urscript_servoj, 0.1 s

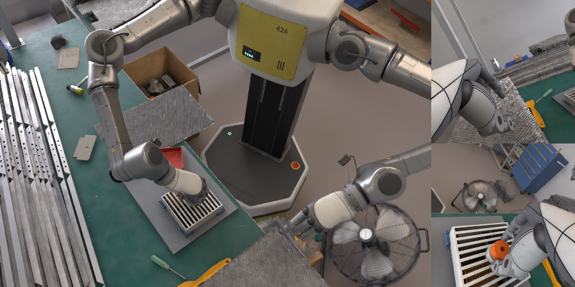R joints 83 37 -94 73 -44 56 98, 590 16 74, 0 0 -100, -41 91 0, 23, tips 14 23 134, 16 78 135, 7 47 80, -11 44 71. L joints 27 94 -44 128 29 -11 72, 589 307 219, 33 -41 -85, -82 32 -47, 23, tips 14 -23 134, 16 -78 135, 7 -47 80, -11 -43 72. Torso joints 655. Base. Camera 976 303 1026, -51 -28 -82, -51 86 2
servoj([1.4400, 0.6408, -1.6388, 1.2816, -0.7748, 0.9808, 1.7104]) # right
rq_move(198) # right
set_thumb([0.014, 0.023, 0.134]) # right
set_index([0.016, 0.078, 0.135]) # right
set_middle([0.007, 0.047, 0.080]) # right
set_ring([-0.011, 0.044, 0.071]) # right
servoj([0.4775, 1.6398, -0.7668, 2.2260, 0.5106, -0.1854, 1.2550]) # left
rq_move(199) # left
set_thumb([0.014, -0.023, 0.134]) # left
set_index([0.016, -0.078, 0.135]) # left
set_middle([0.007, -0.047, 0.080]) # left
set_ring([-0.011, -0.043, 0.072]) # left
set_torso([0.655])
set_base([0.000, 0.000, 0.0000])

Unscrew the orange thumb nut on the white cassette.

servoj([1.4397, 0.6409, -1.6385, 1.2810, -0.7747, 0.9813, 1.7093]) # right
rq_move(202) # right
set_thumb([0.014, 0.025, 0.134]) # right
set_middle([0.007, 0.047, 0.079]) # right
rq_move(198) # left
set_middle([0.007, -0.047, 0.081]) # left
set_base([0.000, 0.000, 0.0003])
